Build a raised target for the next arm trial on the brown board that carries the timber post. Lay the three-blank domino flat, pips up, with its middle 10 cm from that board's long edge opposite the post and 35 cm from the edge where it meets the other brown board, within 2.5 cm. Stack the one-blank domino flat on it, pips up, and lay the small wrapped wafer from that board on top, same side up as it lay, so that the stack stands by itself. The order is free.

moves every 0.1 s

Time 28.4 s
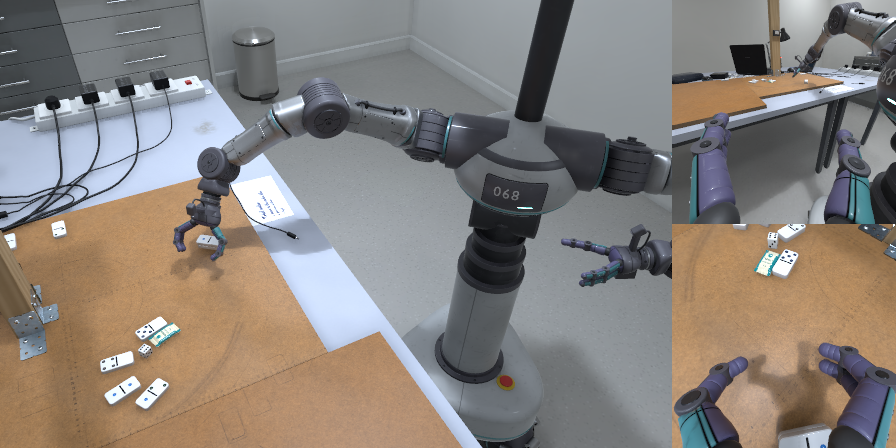C540 R432670431472574439406491532051t500467588i508530588m492530588e492613467 L597653408400507505506509599083t500550596i508451597m492451597e687641433

R498498459490515504500t500509495i500496496m500492495
R498499460490514504500t500504500i500498500m500497500e505504484
R498499460489514504500t500504499i500497499m500497499e503508483
R497500458489514504500
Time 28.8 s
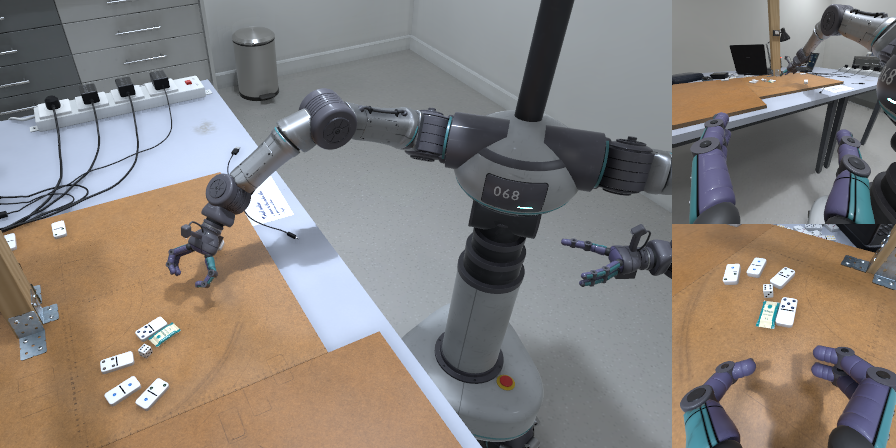C540 R430669413454561436416492553040t500474585i508525585m492525586e494614460 L597653408400507505506509599083t500550596i508451597m492451597e687641433

R497501456490514503500
R497502457492513503500i500499500
R497503461493510503500
R497505470495506502500
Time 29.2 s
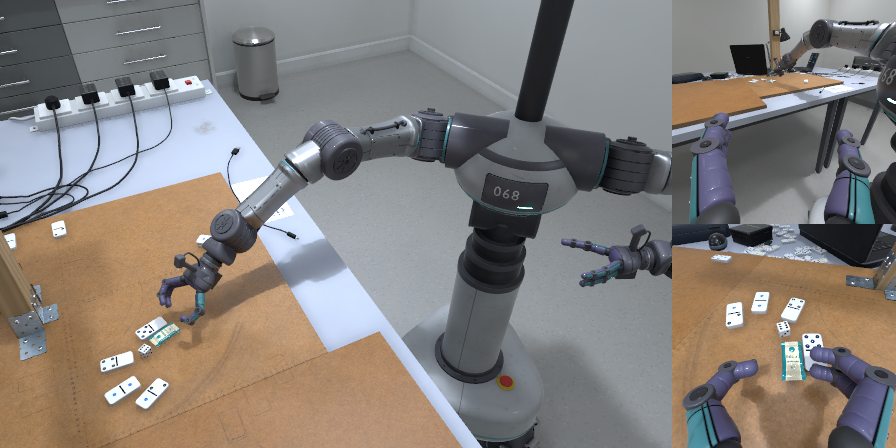C540 R428670397441553439426495567037t500475584i508524585m492524585e496624450 L597653408400507505506509599083t500550596i508451597m492451597e687641433

R498506479
R500504488
hold
hold
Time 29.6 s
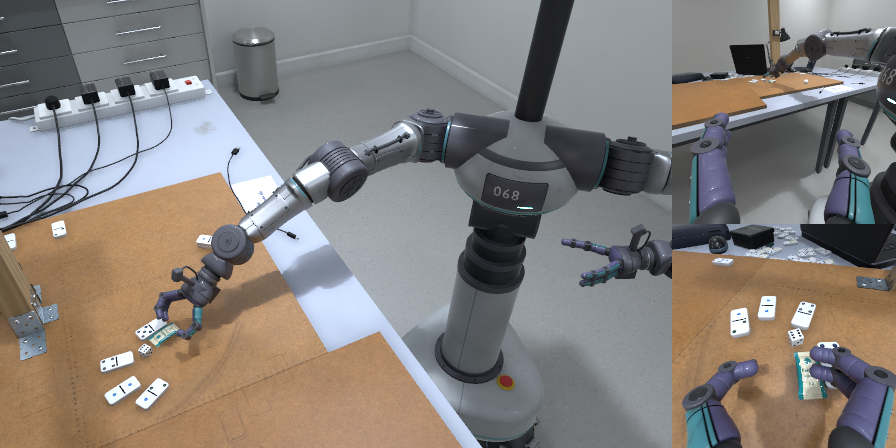C540 R428672391440551439427496568037t500475584i508524585m492524585e498632446 L597653408400507505506509599083t500550596i508451597m492451597e687641433

hold
hold
R499505499499500500500
R499510499498500501500
R499512500
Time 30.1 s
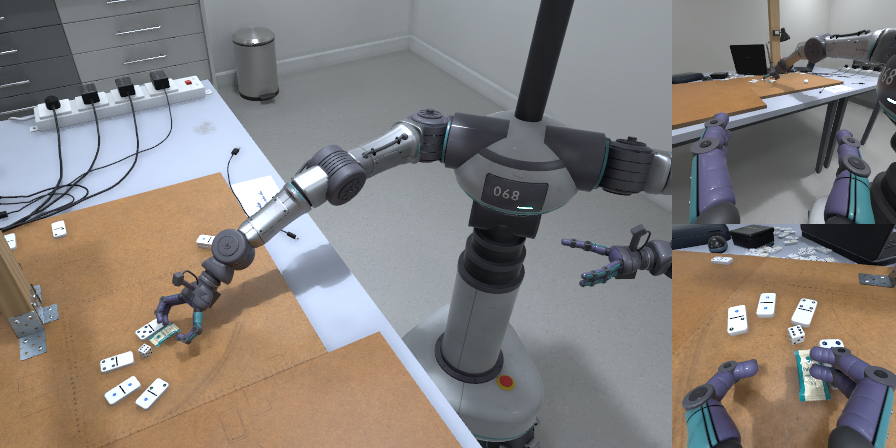C540 R428675390439550438427497568037t500475584i508524585m492524585e498635446 L597653408400507505506509599083t500550596i508451597m492451597e687641433

R499511500499499501500
R499509500
R500506500
hold
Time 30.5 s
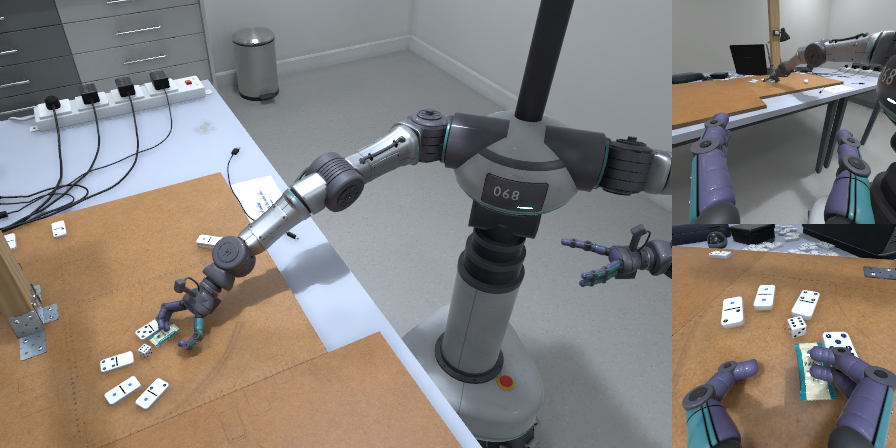C540 R427678390440549437427496568037t500475584i508524585m492524584e497639447 L597653408400507505506509599083t500550596i508451597m492451597e687641433

hold
hold
R500501501
R500502501
R502502503501501499500
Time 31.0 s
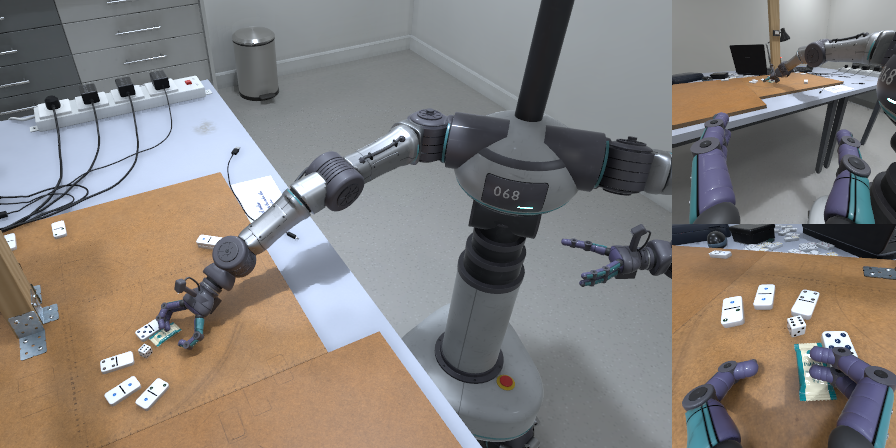C540 R427678391439549437427496568037t500475584i508524585m492523584e497639447 L597653408400507505506509599083t500550596i508451597m492451597e687641433

R505502506502501497500m500501501
R510502509504500496500
R514502512506500495500
R518502515506500492500m500501502
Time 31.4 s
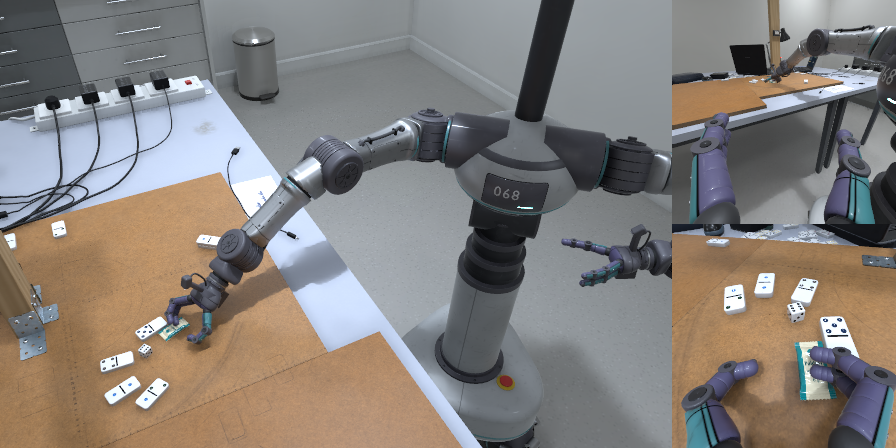C540 R431678394442555440427496568037t500475584i508524585m492524584e496629449 L597653408400507505506509599083t500550596i508451597m492451597e687641433

R520502518507500491500
R521502519507500490500
R521502519507500490500
R521502520507500489500
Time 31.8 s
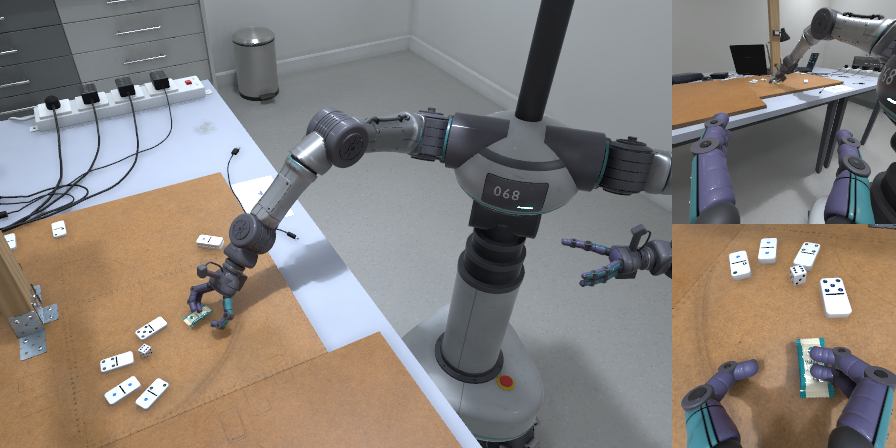C540 R439679401449567445426499568037t500475584i508524585m492524585e499617450 L597653408400507505506509599083t500550596i508451597m492451597e687641433

R521502520507500489500
R521502520506500490500
R520502519506500490500
R518502518506500491500
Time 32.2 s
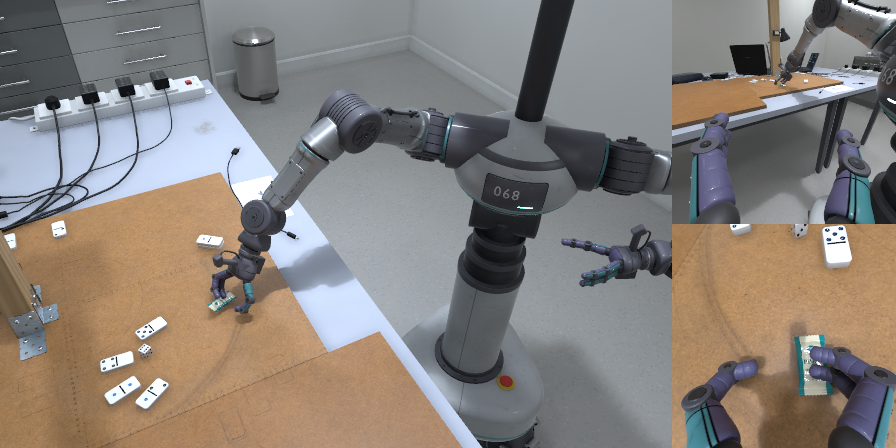C540 R450679410461579453426504568037t500475584i508524585m492523584e505609449 L597653409400507505506509599083t500550596i508451597m492451597e687641433

R516502515506500493500
R512502511505500495500
R508501508504500496500m500502502
R503498506505500495500
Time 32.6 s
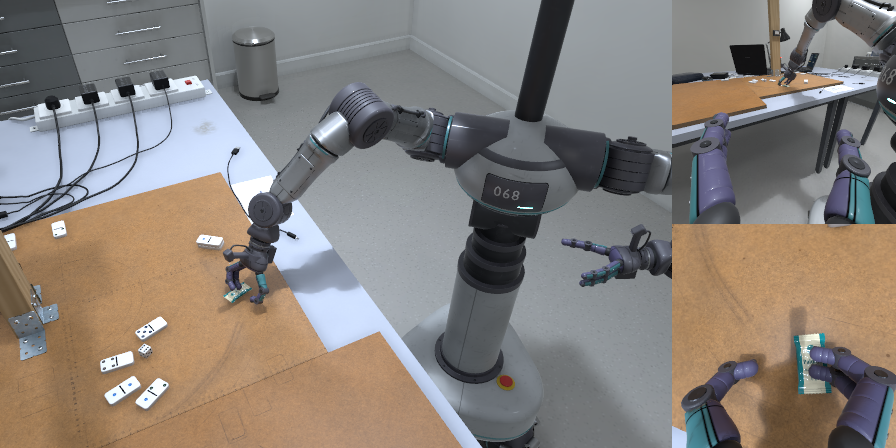C540 R455679415468585459427505568037t500475584i508524585m492523585e508606447 L597653408400507505506509599083t500550596i508451597m492451597e687641433

R498494505508500493500
R496493504512500491500
R495495504514500490500m500500499
R495497504515499490500m500499499
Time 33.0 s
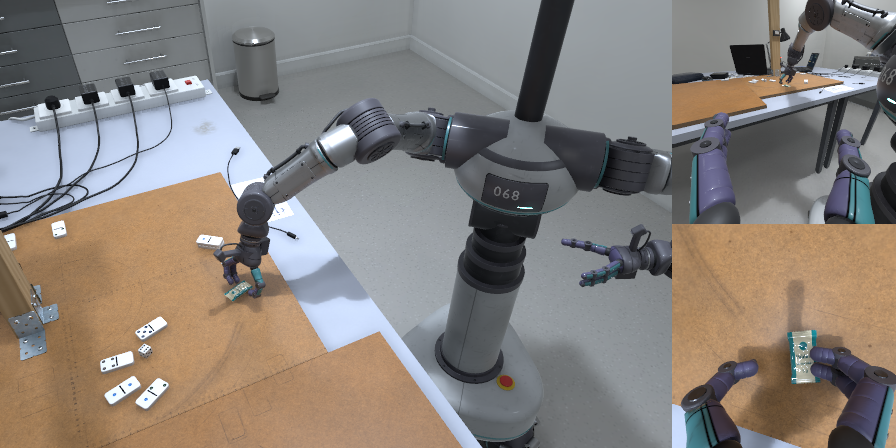C540 R454677417479594474427503568037t500475584i508524585m492525586e511612442 L597653408400507505506509599083t500550596i508451597m492451597e687641433

R495498504516499489500
R494500505516500489500
R494502506514500490500
R497501504508500494500
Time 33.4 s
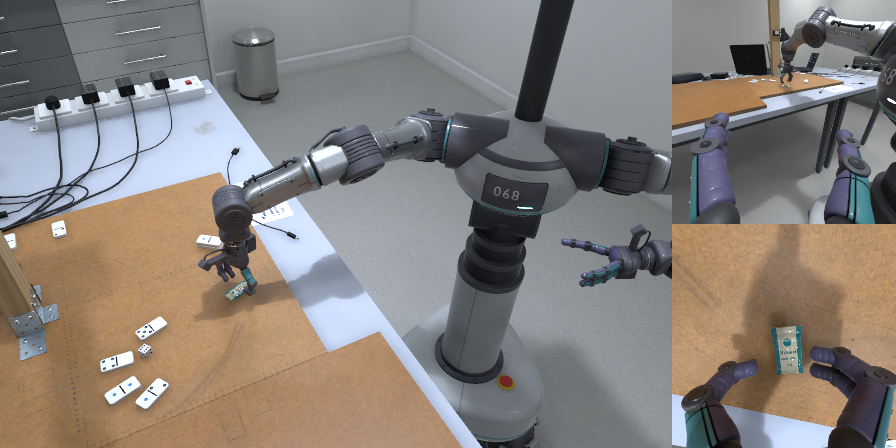C540 R452677419496600496427499568037t500475584i508524585m492524585e504623442 L597653408400507505506509599083t500550596i508451597m492451597e687641433

hold
hold
hold
hold
R501505501500499501500
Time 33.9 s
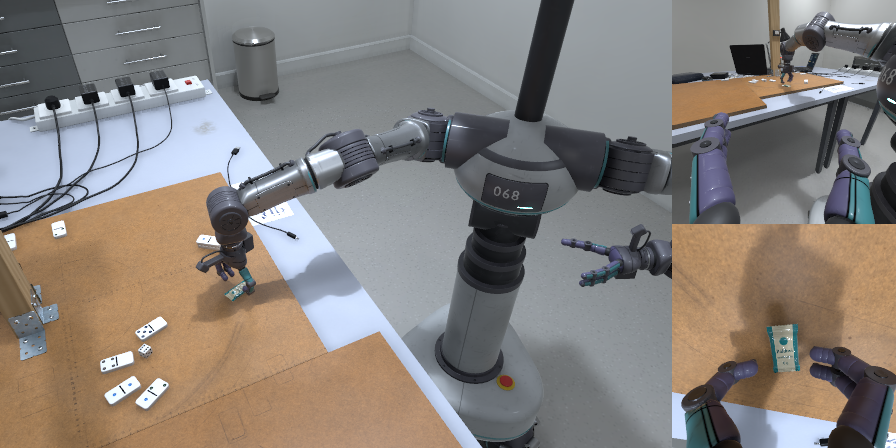C540 R452677420497600498427499568037t500475584i508524585m492524585e503624442 L597653408400507505506509599083t500550596i508451597m492451597e687641433

R501509501
R500510501
R500510501
R500508500
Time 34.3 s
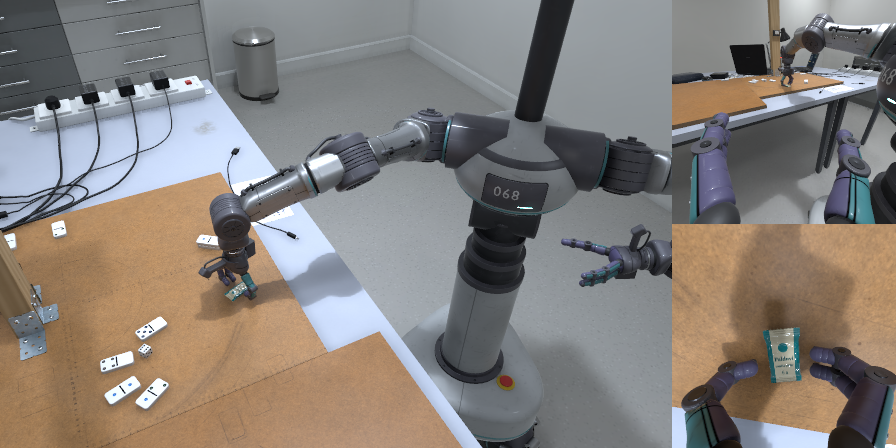C540 R452681420496600498426498568037t500475584i508524585m492524585e503625442 L597653408400507505506509599083t500550596i508451597m492451597e687641433

R500505500
R500502500
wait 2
Rt500503500i500496500m500496500
R500501500t500505500i500495500m500495500
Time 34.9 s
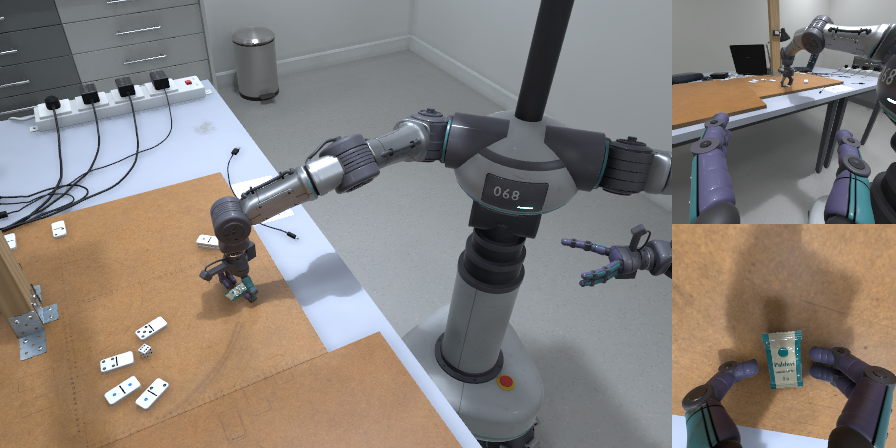C540 R452682420496600498426498568035t500476584i508522585m492523584e503626442 L597653408400507505506509599083t500550596i508451597m492451597e687641433

Ri500495500
Ri500495500m500495500
Ri500495500m500495500
Rt500502500i500495500
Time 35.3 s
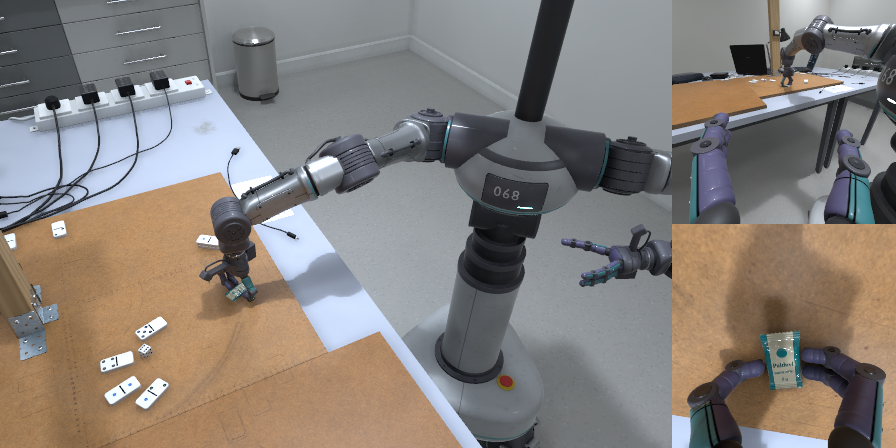C540 R452683420496600498426498568026t500480584i508518585m492518584e503626442 L597653408400507505506509599083t500550596i508451597m492451597e687641433

Rt500502500i500495500m500495500
R500501500t500503500i500495500m500496500
Rt500498501i500500499m500497501
Rt500501500i500499499m500499500
Rt500504498i500497498m500498499
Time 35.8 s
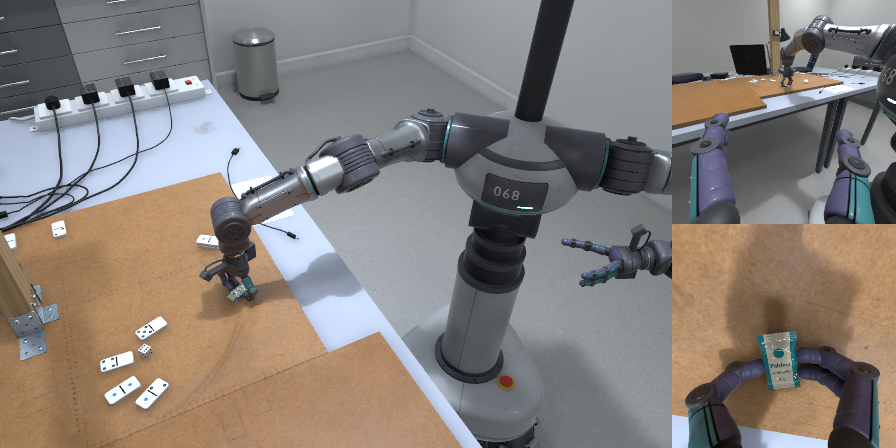C540 R452683420496600498426498568022t500481583i508514584m492515584e503626442 L597653408400507505506509599083t500550596i508451597m492451597e687641433

hold
Rt500506499i500495499m500496499
Rt500504499i500496499m500497499
Ri500496500
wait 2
R499493501500501500500
R498486503500503500500
R495482509500509500500t500505499i500496498m500496499
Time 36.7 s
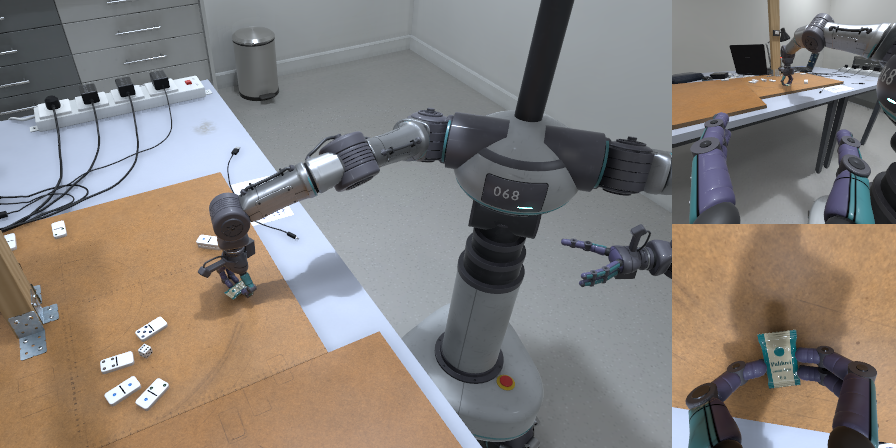C540 R452680421496600498428499569021t500482583i508514585m492514584e503625442 L597653408400507505506509599083t500550596i508451597m492451597e687641433

R492482514500515500500
R490485517500518500500
R489489518500518500500
R489492518500518500500
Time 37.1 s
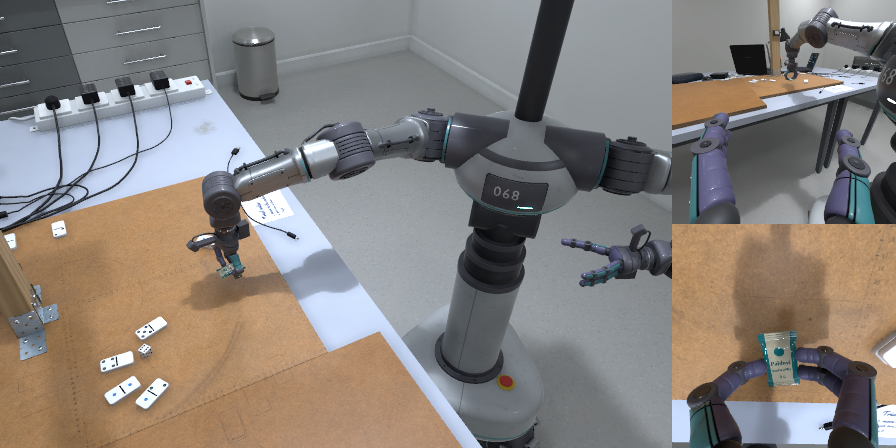C540 R448673428496600499447499585021t500482584i508513585m492514584e501621445 L597653408400507505506509599083t500550596i508451597m492451597e687641433

R490494517501519500500
R490495517501519500500
R490497517500518500500
R489498517500518500500
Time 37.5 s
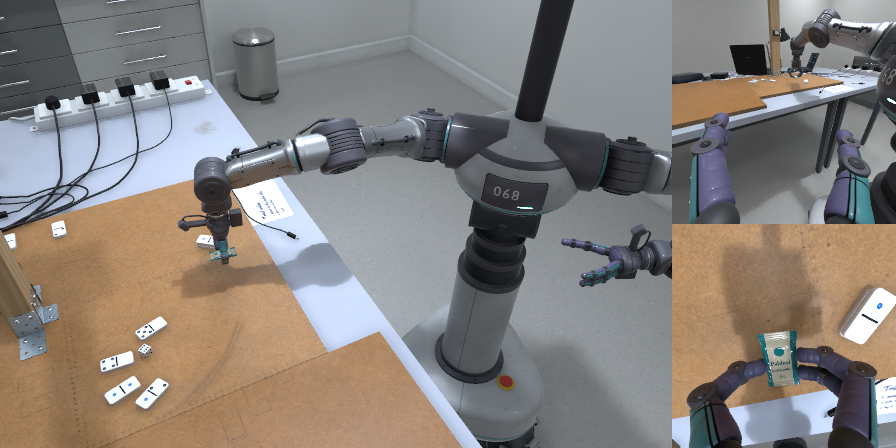C540 R443671435496600501473498596020t500482584i508513585m492514584e498621449 L597653408400507505506509599083t500550596i508451597m492451597e687641433

R489498518500518500500
R489498519500518500500
R489499519500519500500
R487501521500519500500
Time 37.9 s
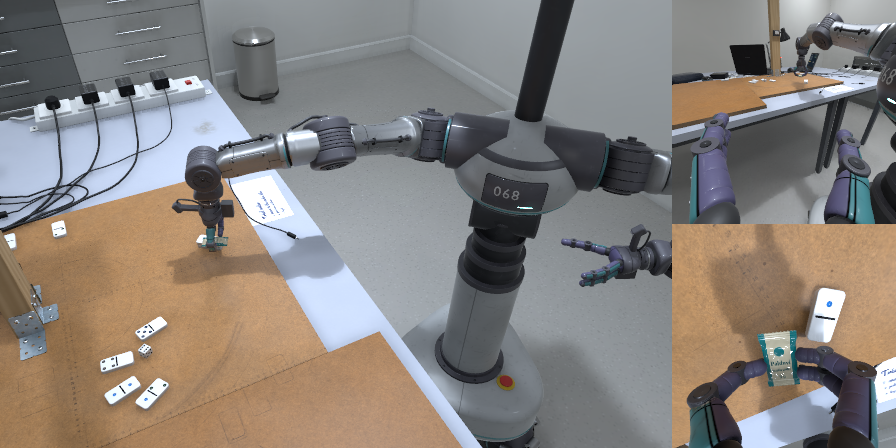C540 R439671443497600502501498600020t500482584i508513585m492514584e494623454 L597653408400507505506509599083t500550596i508451597m492451597e687641433

R486502522500517500500
R488504520500512500500t500506497i500495498m500496499
R491506517500507500500
R495504510500503501500
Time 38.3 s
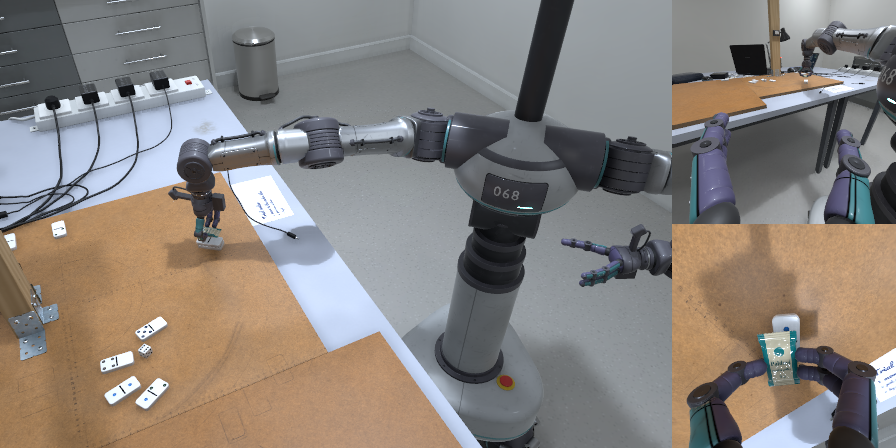C540 R434672451497600503520498598020t500482584i508513585m492514585e489627461 L597653408400507505506509599083t500550596i508451597m492451597e687641433

R498501503
R500500500500500500500
hold
hold
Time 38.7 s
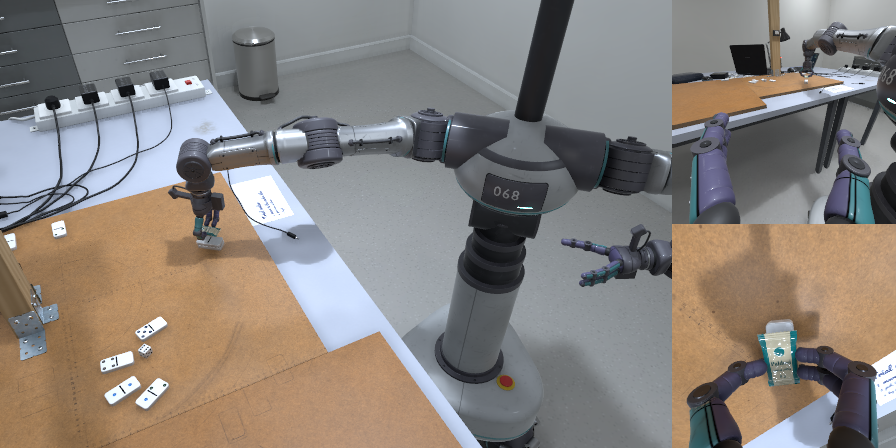C540 R433673453497600503521498598020t500482584i508514585m492514585e489628461 L597653408400507505506509599083t500550596i508451597m492451597e687641433

hold
R500504499500501500500
R500508499500502500500
R500509500500502500500
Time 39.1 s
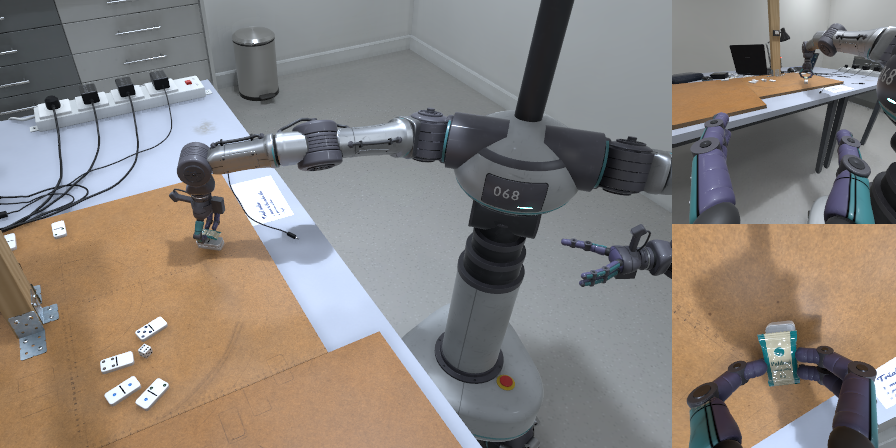C540 R433675453497600503523498597020t500482584i508514585m492514585e489629461 L597653408400507505506509599083t500550596i508451597m492451597e687641433

R501508500
R501506500
R500504500
R500503500
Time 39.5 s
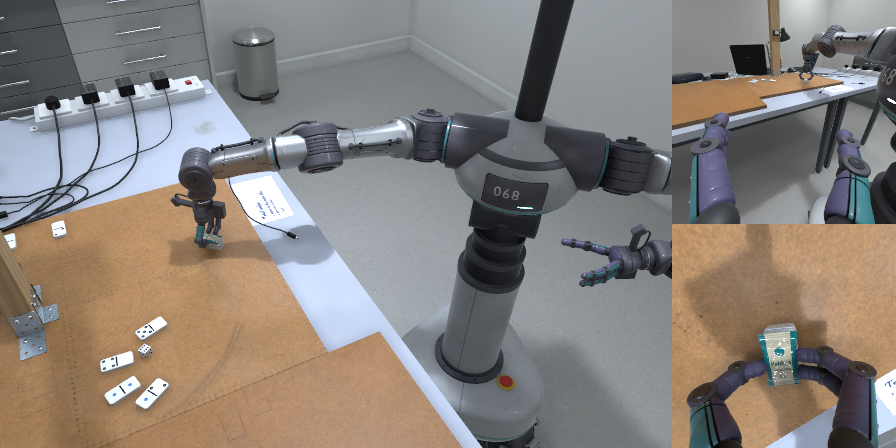C540 R433678453497600503523498597020t500482584i508514585m492514585e489630460 L597653408400507505506509599083t500550596i508451597m492451597e687641433

R500501500
hold
hold
Rt500503499i500497499m500498499
Rt500501500i500499500m500499500
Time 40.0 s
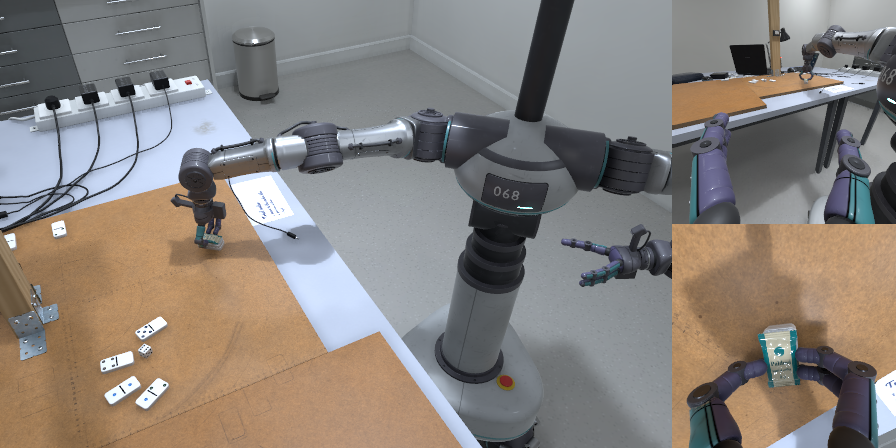C540 R433678453497600503523498597020t500482584i508514585m492514585e489630461 L597653408400507505506509599083t500550596i508451597m492451597e687641433

Rt500499500i500501500m500501500
Rt500499500
Rt500498500i500502500m500502500
Ri500502500m500502500
Rt500495500i500506500m500506500
Ri500507500m500506500
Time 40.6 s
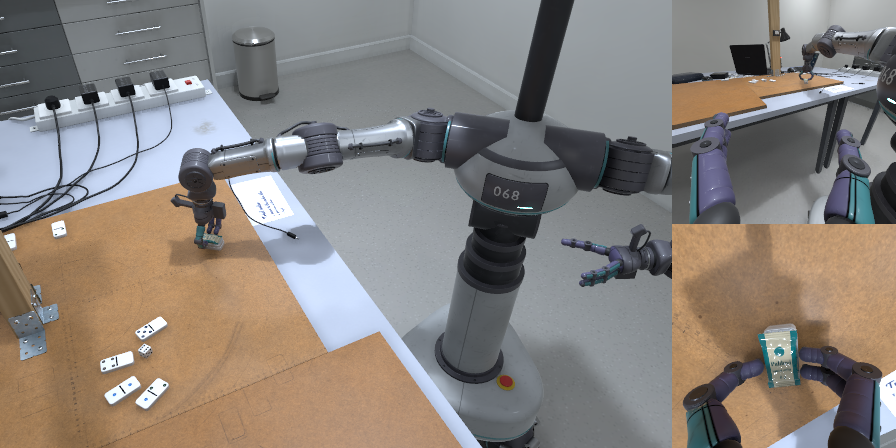C540 R433678453497600503523498597028t500478584i508517585m492518585e489630461 L597653408400507505506509599083t500550596i508451597m492451597e687641433

Rt500498500
hold
hold
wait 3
R500492500t500498500i500502500m500503500
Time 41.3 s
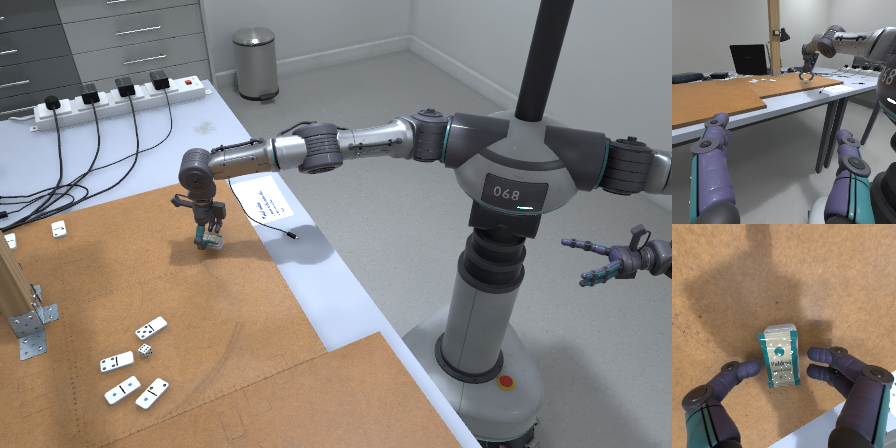C540 R433678453497600503523498597033t500477584i508522585m492521585e489630461 L597653408400507505506509599083t500550596i508451597m492451597e687641433

R501483501t500494500i500506500m500506500
R505476501499500503500t500491502i500509502m500509503
R509471502498500506500t500489505i500511505m500511505e519466481
R515468504497500509500t500491506i500510506m500510506
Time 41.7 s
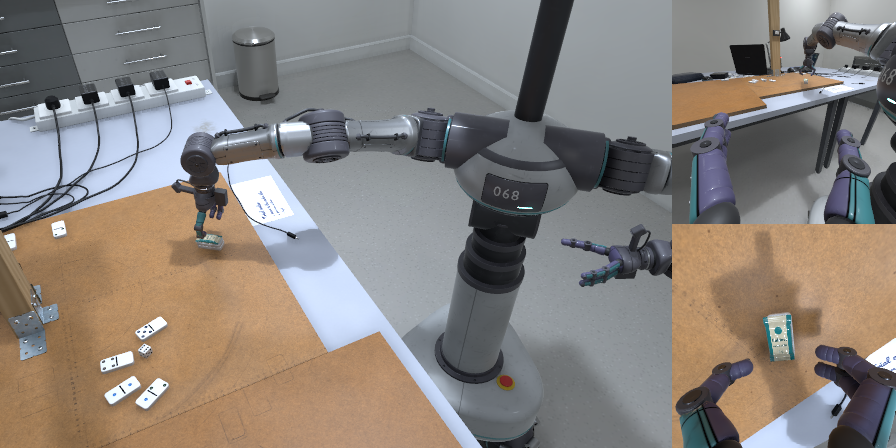C540 R435670453494600501523500597045t500471585i508528586m492528586e494620456 L597653408400507505506509599083t500550596i508451597m492451597e687641433

R519467506496500512500
R522471508497500513500t500498502
R523478508498501511500t500499501
R519484507498501507500
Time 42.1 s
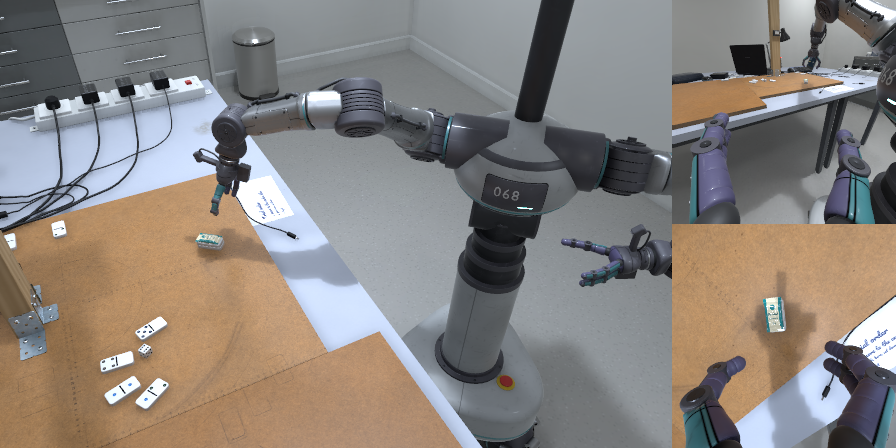C540 R443657455476597497523509597061t500464590i508536592m492536591e509603450 L597653408400507505506509599083t500550596i508451597m492451597e687641433

R514489505498500504500
R508495503499500502500
hold
hold
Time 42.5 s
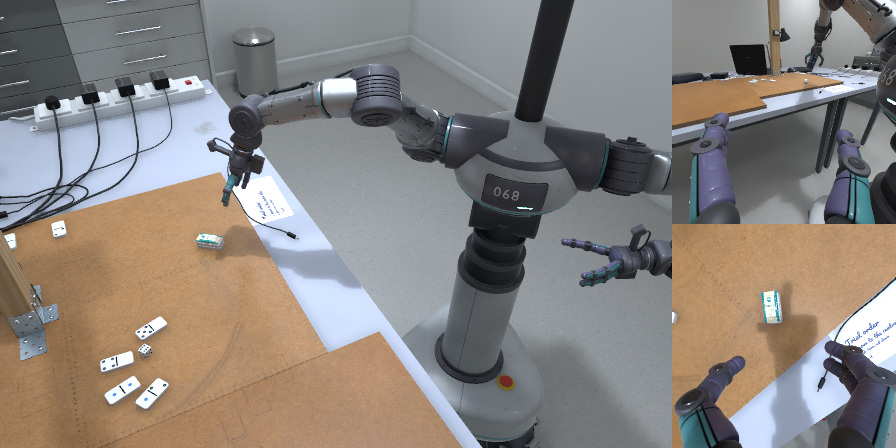C540 R448653457470595495523512597061t500463591i508536592m492536591e514599450 L597653408400507505506509599083t500550596i508451597m492451597e687641433

hold
hold
hold
hold
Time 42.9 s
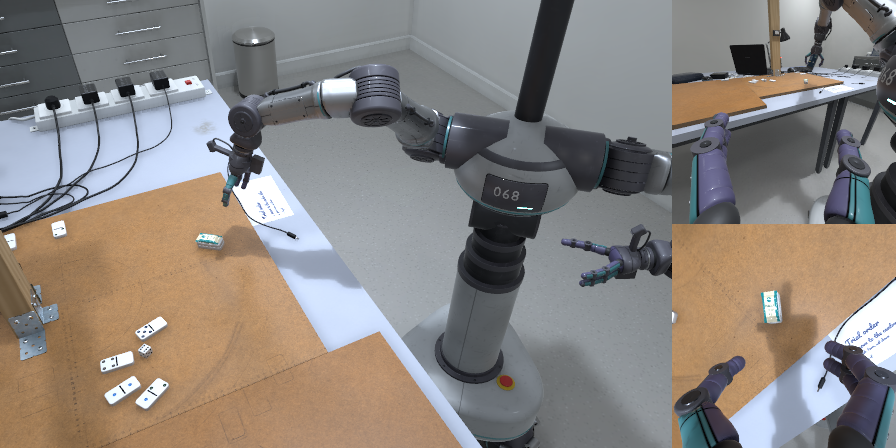C540 R448653457471595495523512597061t500463591i508536592m492536591e514599450 L597653408400507505506509599083t500550596i508451597m492451597e687641433

hold
hold
hold
hold
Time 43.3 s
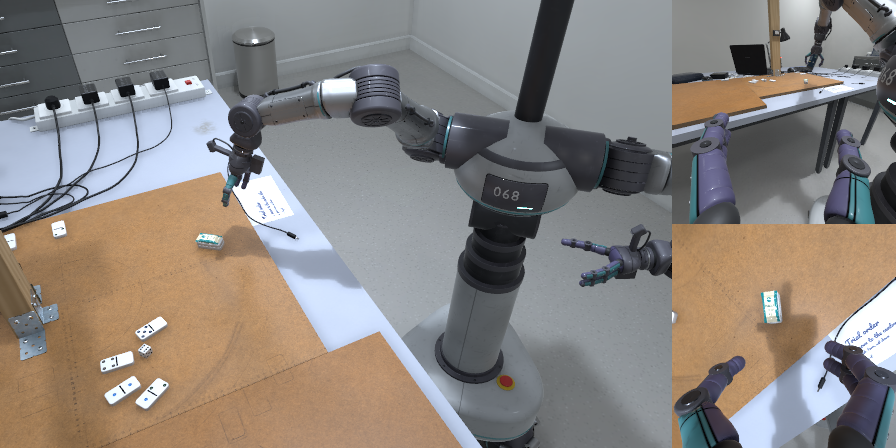C540 R448653457471595495523512597061t500463591i508536592m492536591e514599450 L597653408400507505506509599083t500550596i508451597m492451597e687641433

done
